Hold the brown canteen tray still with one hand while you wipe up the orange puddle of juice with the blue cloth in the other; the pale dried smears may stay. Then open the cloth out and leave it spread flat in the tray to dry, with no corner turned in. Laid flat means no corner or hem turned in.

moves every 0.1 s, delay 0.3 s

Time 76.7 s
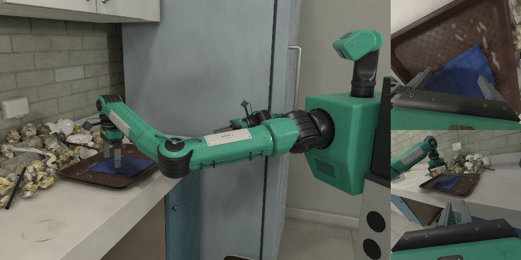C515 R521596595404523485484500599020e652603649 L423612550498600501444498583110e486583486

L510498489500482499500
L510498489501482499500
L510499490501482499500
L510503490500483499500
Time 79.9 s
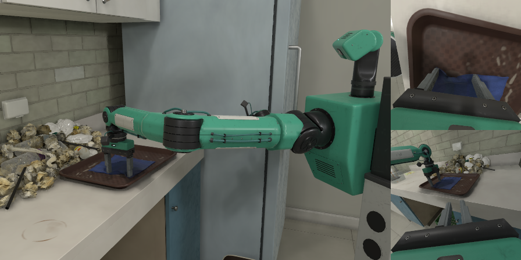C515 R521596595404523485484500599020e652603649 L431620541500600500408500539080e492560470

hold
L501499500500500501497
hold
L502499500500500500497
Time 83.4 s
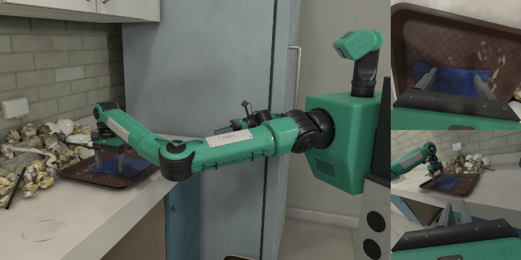C515 R521596595404523485484500599020e653603649 L422618546500600500408500539088e488584483

hold
L502499499
hold
L502501499
L502502499
L502504499
L502504499
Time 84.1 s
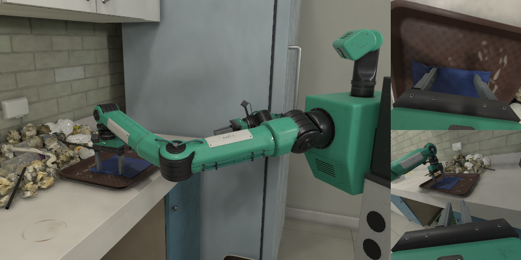C515 R521596595404523485484500599020e652603649 L422619546500600500408500539088e488584483

L501505499
L501504499
hold
hold
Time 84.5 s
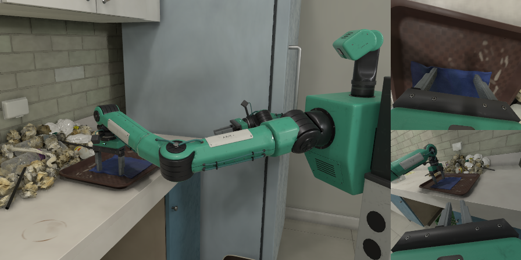C515 R521596595404523485484500599020e652603649 L422620546500600500408500539087e488584482

hold
L501495499
L501487500
L501480500
L503478500
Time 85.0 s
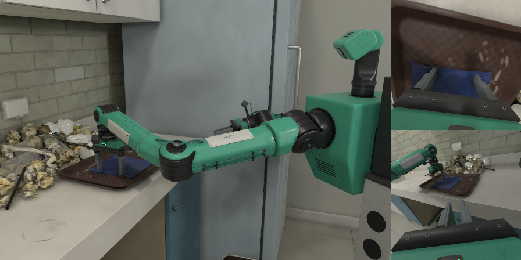C515 R521596595404523485484500599020e652603649 L422620546500600500408500539088e488585483

L503485499
L502494499
hold
hold
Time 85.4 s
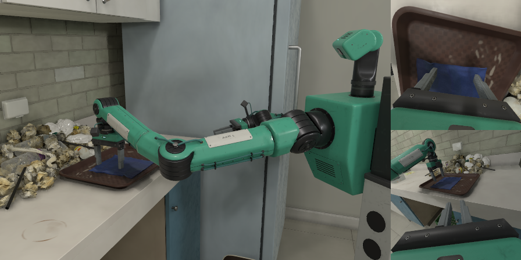C515 R521596595404523485484500599020e652603649 L422613546500600500408500539088e487584484

L505492499497507502522
L508485498494513505500
L509481497493516506500
L509481497493516506500
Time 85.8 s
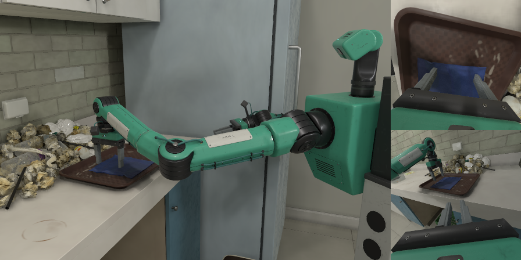C515 R521596595404523485484500599020e652603649 L422612546500600499408500540088e487584484

L509482497493516505500
L509482497493516505500
L509483497493515506500
L511484497493515506500
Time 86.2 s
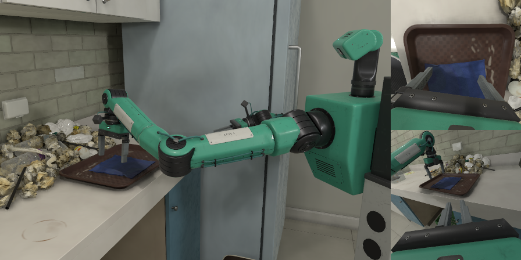C515 R521596595404523485484500599020e652603649 L425605545489599489422498562110e487580482

L512485498494515507500
L513486498495515509500
L514487499496514510500
L516488499497514511500
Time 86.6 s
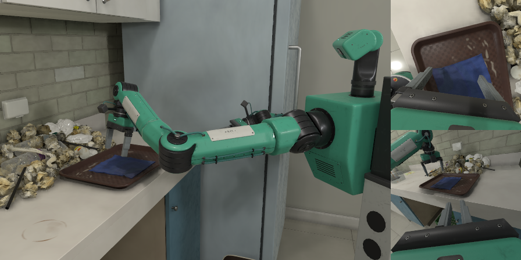C515 R521596595404523485484500599020e652603649 L428599544479596484436499576110e488577480

L518490499498514511500
L519490499498514511500
L518491500498514510500
L518491500497514510500
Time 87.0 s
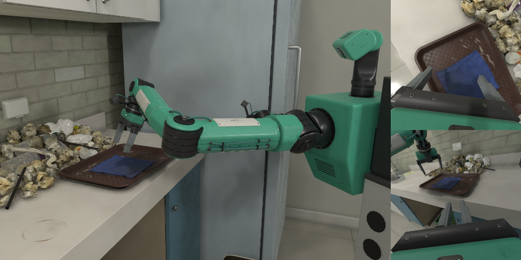C515 R521596595404523485484500599020e652603649 L435594544459590485456495589110e494558467

L518491500497514511500
L519490500497514511500
L519490500497514511500
L518490500497514511500
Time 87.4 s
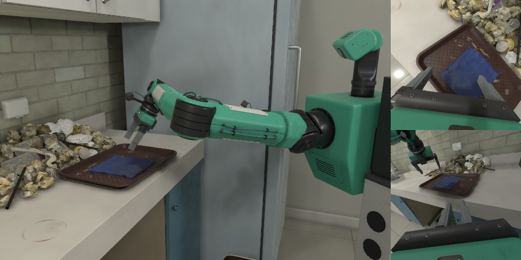C515 R521596595404523485484500599020e652603649 L442590544443582491476494597110e501545460

L518490500497514511500
L519489500498514511500
L520489501498514511500
L518490501497513510500
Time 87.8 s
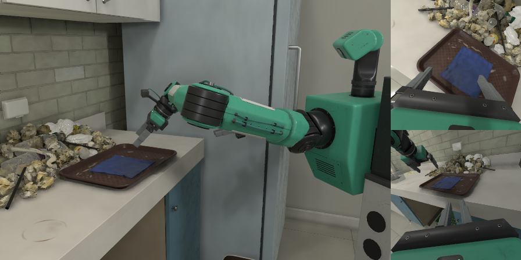C515 R521596595404523485484500599020e652603649 L448587545431573499494495600110e506539455

L512494500498509506500
hold
hold
L501499500
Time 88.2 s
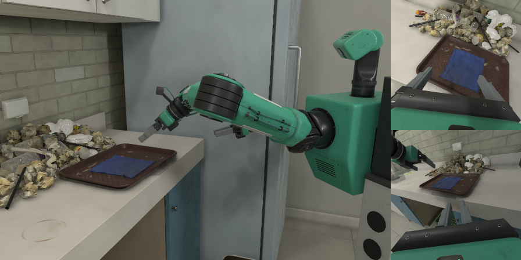C515 R521596595404523485484500599020e652603649 L455583545422562511514500599110e514534449

hold
hold
hold
hold
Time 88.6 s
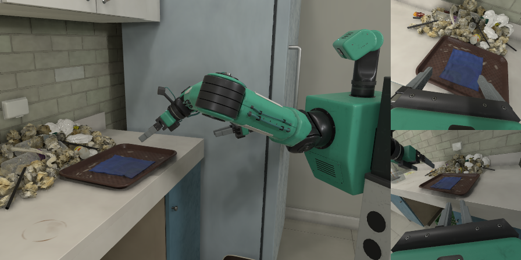C515 R521596595404523485484500599020e652603649 L455583545422562512515500599110e515533448

hold
hold
hold
hold
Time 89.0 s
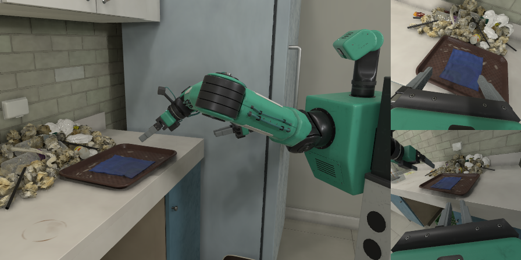C515 R521596595404523485484500599020e652603649 L455583545422562512515500599110e515533448

hold
hold
hold
hold
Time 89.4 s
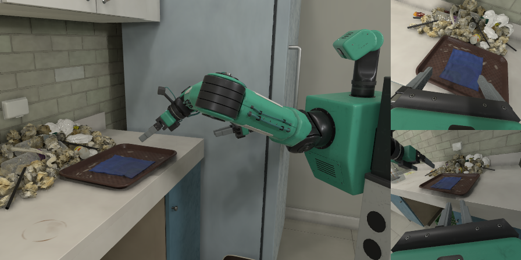C515 R521596595404523485484500599020e652603649 L455583545422562512515500599110e515533448

done
